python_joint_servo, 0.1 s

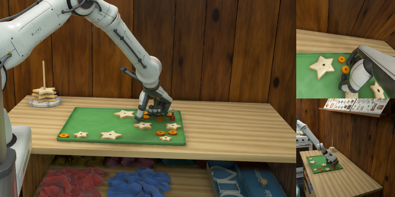R joints 53 53 82 52 25 -62, 592 -519 2, 15 22 -96, 74 -67 -3, 27, tips 24 33 155, 24 100 156, 9 62 106, -14 57 94, -30 56 85. Torso joints 538. Base. Camera -947 -254 573, 94 -17 -29, -17 -99 3
arm.servo_j([0.922, 0.919, 1.425, 0.903, 0.439, -1.084])
arm.gripper.move(0.027)
arm.move_thumb(0.024, 0.033, 0.155)
arm.move_index(0.024, 0.100, 0.156)
arm.move_middle(0.009, 0.062, 0.106)
arm.move_ring(-0.014, 0.057, 0.094)
arm.move_little(-0.030, 0.056, 0.085)
torso.move(0.538)
base.move(0.000, 0.000, 0.000)

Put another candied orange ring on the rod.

arm.servo_j([0.922, 0.920, 1.426, 0.903, 0.438, -1.084])
arm.gripper.move(0.026)
arm.move_thumb(0.024, 0.035, 0.155)
arm.move_index(0.023, 0.100, 0.156)
